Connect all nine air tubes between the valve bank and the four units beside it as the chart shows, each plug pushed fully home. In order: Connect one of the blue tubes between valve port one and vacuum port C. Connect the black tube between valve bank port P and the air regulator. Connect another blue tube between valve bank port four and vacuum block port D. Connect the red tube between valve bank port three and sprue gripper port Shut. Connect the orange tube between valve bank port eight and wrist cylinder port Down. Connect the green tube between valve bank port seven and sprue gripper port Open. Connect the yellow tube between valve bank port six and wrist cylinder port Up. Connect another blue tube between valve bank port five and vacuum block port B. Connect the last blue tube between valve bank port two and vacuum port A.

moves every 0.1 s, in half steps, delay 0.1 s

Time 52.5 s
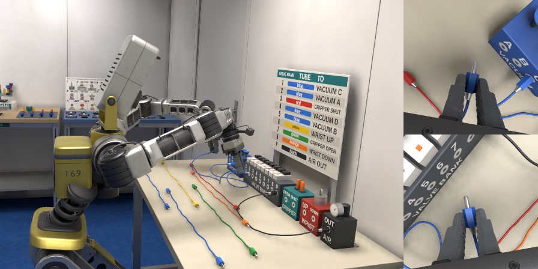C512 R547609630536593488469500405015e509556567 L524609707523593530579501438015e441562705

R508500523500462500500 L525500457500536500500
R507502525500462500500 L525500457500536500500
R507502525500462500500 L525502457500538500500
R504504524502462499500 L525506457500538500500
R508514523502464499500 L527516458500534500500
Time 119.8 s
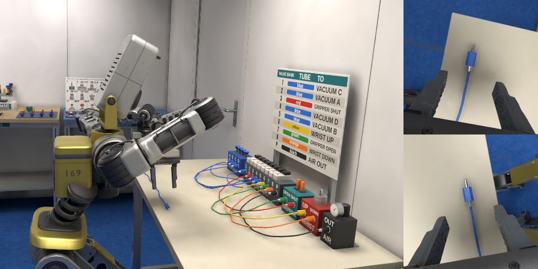C512 R476617591512593465405500468060e508544553 L441617706490593536596499529060e379581704

hold
hold
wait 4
R500500500500502500500 L502500499
hold
hold
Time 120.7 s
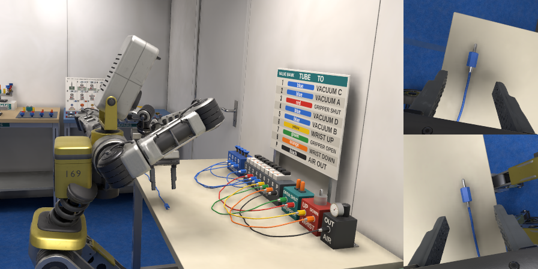C512 R476617591512593465405500469060e509545553 L441617706489593536595499530060e378581704

hold
R505504492500500500463 L495504510498498501463
R510512481 L490510520
R512524474498500501500 L489522527e473486484
R513532472 L487532530
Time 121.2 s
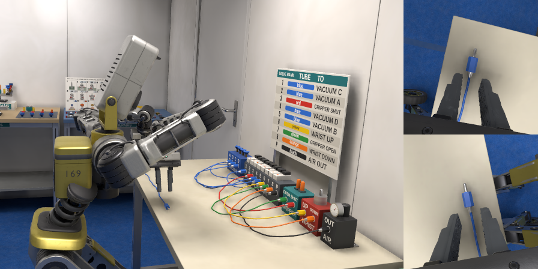C512 R478619589511593465405500469022e509545552 L440619709489593535595500531023e377580703

R512536479 L492536524
R508536487 L495536515
R504530492 L496532508
R501524497 L499524503
R500516500 L500516500
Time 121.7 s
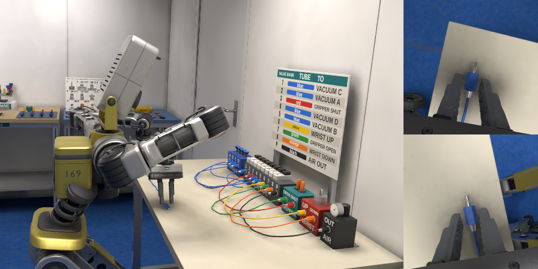C512 R480628584511593464405499469023e512549549 L438628714489593535595500531023e373578700

R501510502 L500510500
R500504500
hold
R500500500500500500490 L500500500500500500490
hold
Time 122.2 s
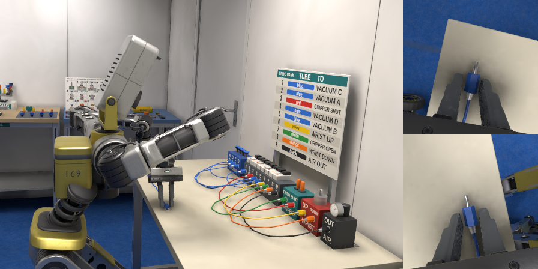C512 R480630584511593464405499469023e513551550 L438629714489593535595500531018e373577700

hold
hold
R500500500499500498496 L500500500500500500496
hold
R500498500500500500500 L502498499
R504486505 L506486500
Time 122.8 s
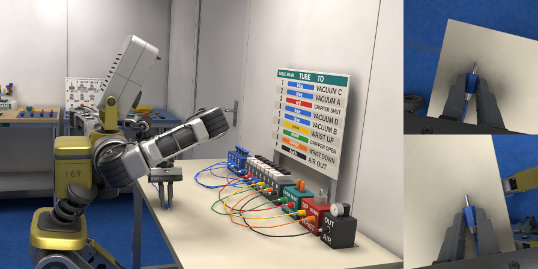C512 R480630584512593464405500469015e513551551 L438629714489593535595500531015e373577700

R512472510500498500500 L515472501500502500500
R528452524501490497500 L535454502500510500500
R544440539501480496500 L556440503501520502500
R557438552502472495500 L573438503501528502500
R562444559502468495500e488482507 L582444502500532500500
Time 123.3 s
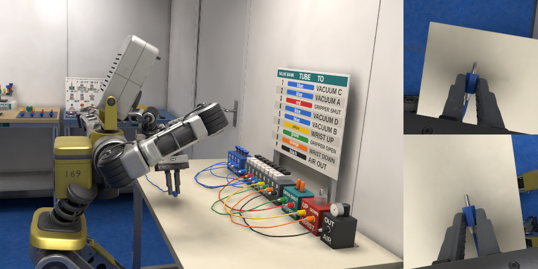C512 R487619591517593466409502460015e511547549 L448618714492593536598501521015e380579705

R565454562504466492500 L582456502500534500500
R563466562504464492500 L582468502500536500500
R562480560504464494500 L582480502502536499500
R560492559506464494500 L579490501501536497500
R560498559506464494500 L577496502499536498500
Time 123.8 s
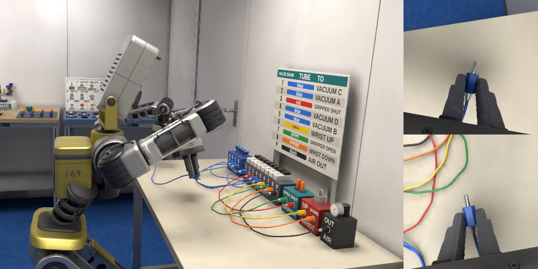C512 R504609607531592477426508433015e510546552 L470609714504593537599501489015e400582712

R558500560507464495500 L577500500500536500500e551502507
R555502559507464495500e503506508 L577500500502536499500e548498504
R555502557507464495500e503514509 L574500499501536497500
R555500557507462495500 L572500500499536498500
R553500558508462497500 L572502500500536500500
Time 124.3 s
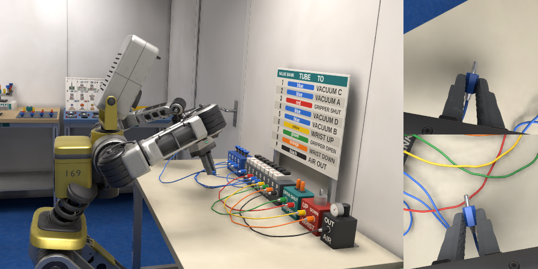C512 R519609623540592494453515413015e511549555 L490609714516593534590500456015e414582713

R551500558508464497500 L572500500500536500500
R551500558508464497500 L570500498499536498500
R548500557508464497500 L567500497499536498500
R548502555508464497500 L564500496500534500500
R545500554508464499500 L564500496500534500500
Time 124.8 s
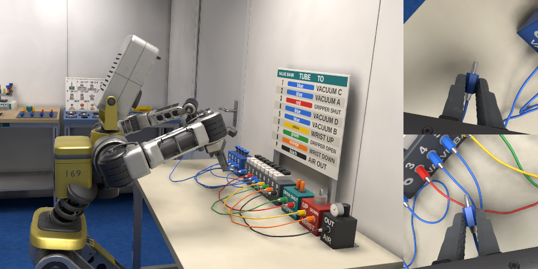C512 R533609638540591513484521403015e512555558 L509609714526593526570500429015e427583712

R541500553508464499500 L562500495501536497500
R537502555508464499500 L557502494501536497500
R534508554508464499500 L553506494500536500500
R528518549509468501500 L548518491500532500500
R524528542507472502500 L542528491499528498500
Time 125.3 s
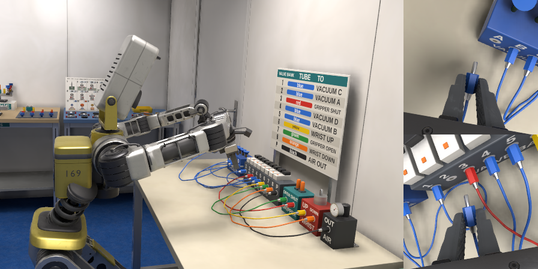C512 R544610652533589532516528405015e513563563 L525610712533593516543500410015e438584709

R519536534504478501500 L532536495499520498500
R517538524502488499500 L525540499500512500500
R514530514502494499500 L519530500
R511518507 L513518502500502500500
R507508502500500500500
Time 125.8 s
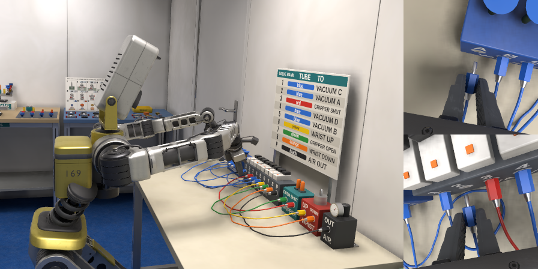C512 R549619659527588539529531410015e512571569 L532619711535593512531500405015e443587707

hold
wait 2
L500500500
R500498500500500500490 L500500500500500500490
R502498499 L504502501
R504498501 L507502502501500502500
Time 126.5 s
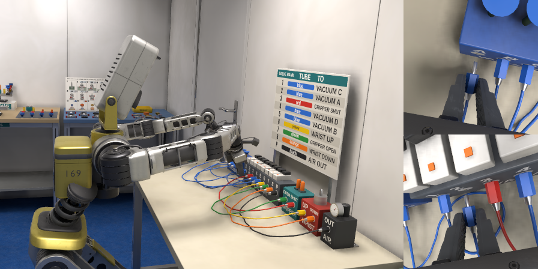C512 R549619659527588539529531409015e512572569 L532619711535593511531500405015e444587707

R510500503 L510502503
R510500503 L510500505
R508500504 L512500504
R510500503 L511498502
R512500504 L511500502
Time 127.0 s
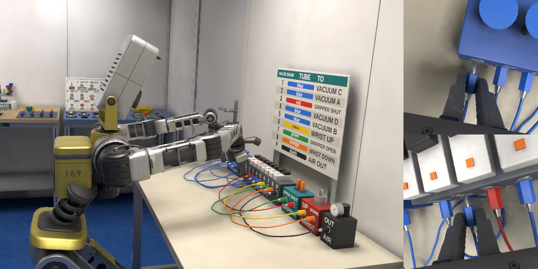C512 R551619660527588538529531409015e511573571 L535619712534593512531501405014e447587705

R517500505 L512502504
R522500507 L514500503
R526500508 L517500505499500498500
R531500508504502494500 L517500507
R503502501500500500500 L500502500500500500500
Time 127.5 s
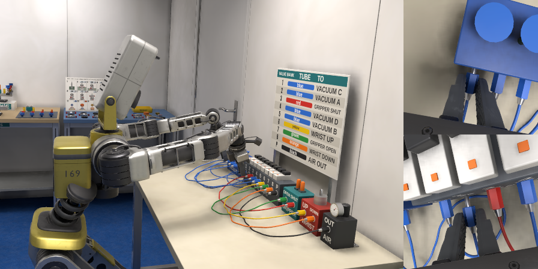C512 R551619660524590537529530409015e509573574 L537619713534594512531501405014e449586704

hold
hold
hold
hold
hold
R499502498 L500502500499500498500
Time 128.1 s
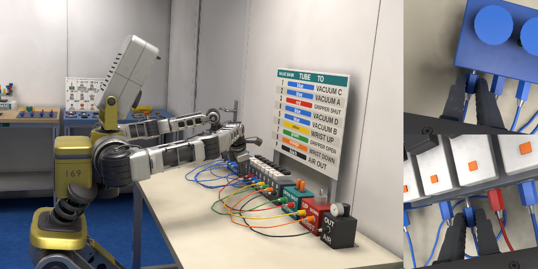C512 R551619660524590537529530409015e510573574 L537619713534593512531501405014e449586704

R497502497501498497500
hold
R498502501500498500500 L500500500
R500502500
hold
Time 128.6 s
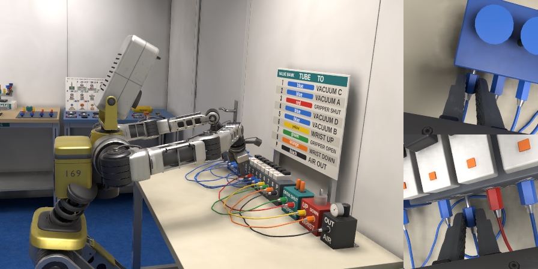C512 R551620660525589538530530409015e511573572 L537619713535593511531500405014e448587704

hold
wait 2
R505500502
R510500505
R510500505
R511502502
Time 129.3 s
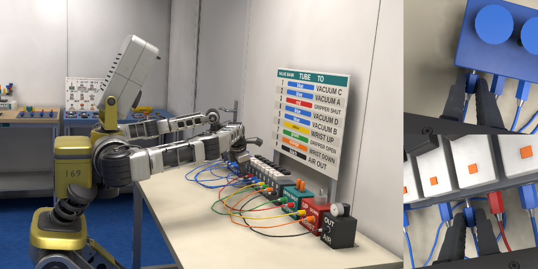C512 R552620660524589537530530409015e510574573 L537619713535593511531500405014e449587704

R514502503 L504500501
R515500505 L510500503
R515500505 L512500504
R519500506 L517500505501500497500
R522500507 L519500506
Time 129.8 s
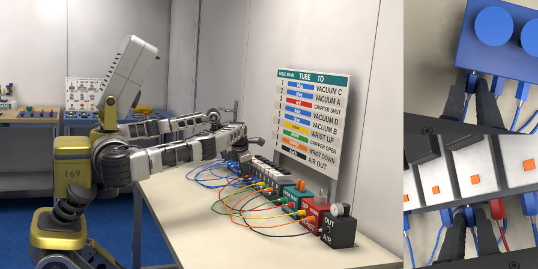C512 R553619661523590537530529409015e508575577 L537619713533594511531500405014e450586704

R522500507502500495500 L519500506
hold
R510500503 L510500503
R505502502 L504500501
R503502501 L500502500
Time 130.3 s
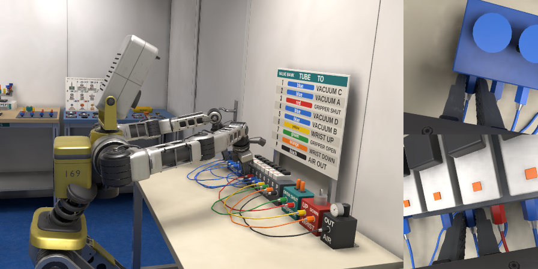C512 R555620661524590537530529409015e506575578 L539619713533594511531500405014e451586703

R500502500502500499500 L497502499
R500502500
hold
hold
R500502500500500500510 L497502499499500503510
R500502500500500500506 L497502499499500503506
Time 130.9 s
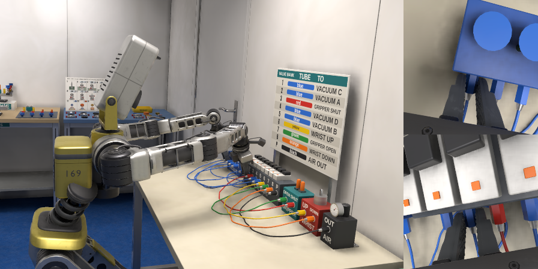C512 R554620661524589538531530410015e508575576 L539619713535593512531500405014e449587704

hold
hold
R497492497 L499492498
R495480491 L495478498
R493458481 L489458493
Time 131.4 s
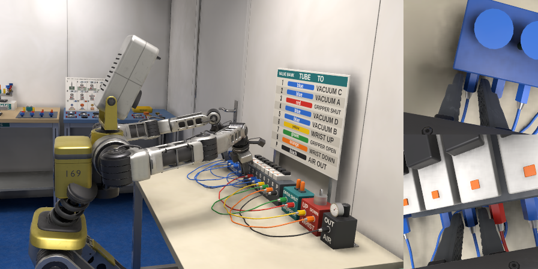C512 R554620661524589538531530410021e508574576 L538619713534593511531500405020e450586704

R492434471 L485434488
R493416458497502499500 L483418483501500497500
R496412446496502495500 L483412476
R496418436496502495500 L484422472501500497500
R497434422495502493500 L485436463501500496500
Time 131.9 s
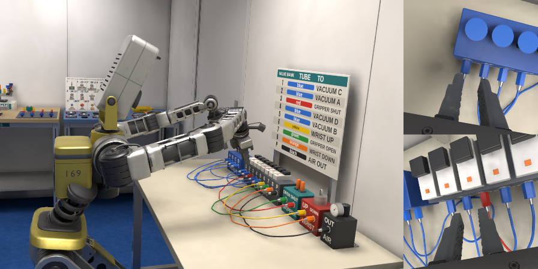C512 R552602652527589536530528409021e512564565 L534601709536593512531500405020e449580704

R497454410493502492500 L481456460502500495500
R498480399492502490500 L478478457502500495500
R497496393492502490512 L477496453502502493512
R497502391490502491500 L476502451502502493500
R495502391490502489517 L476502451502500493517
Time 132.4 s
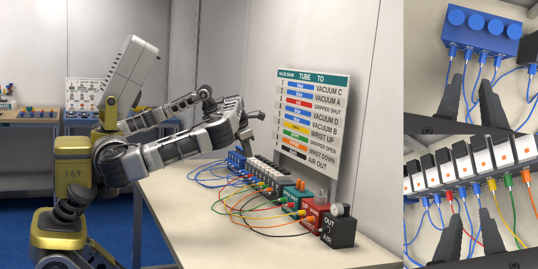C512 R551591627535588531531521407033e517556541 L529591698541590513531500405033e445577706

R497502391491502488500 L476500451502500493500
R499502390491502488520 L476500451502500493520
R497502393490502489500e481500407 L476502451502500493500
R496502395490502489516e475498413 L477502453502500493516
R496502401490502491500 L480500456502502493500
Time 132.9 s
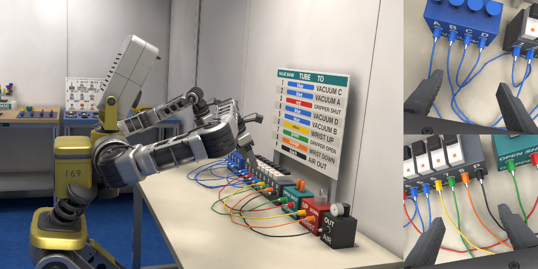C512 R550591598545586524531510405070e515555514 L522591685547587515531500405070e441579708

R499502413493502492504 L482500462502502493504
R499500432493500492500 L485500469501500496500
R499500449494500494500 L489500476501500496500
R499502467496500495500 L495500485
R500502481 L497500492
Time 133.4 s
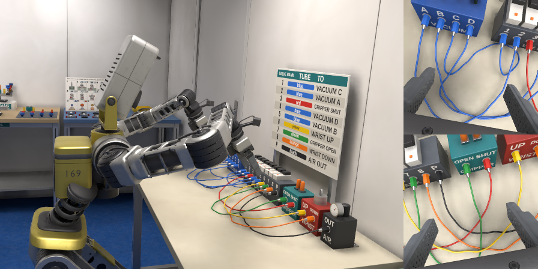C512 R549591577552583518531501405090e508557497 L518591675552584516530500405090e440579708

hold
hold
hold
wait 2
L497500499
hold
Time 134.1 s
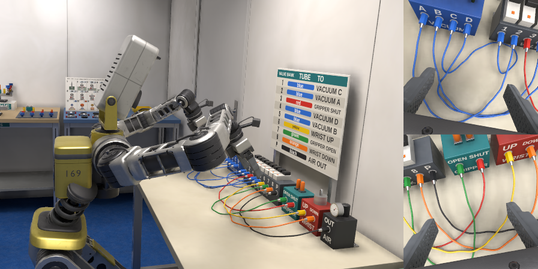C512 R549592574553583517530500405090e507558495 L517591674553584516530500405090e441579708

hold
hold
hold
hold
hold
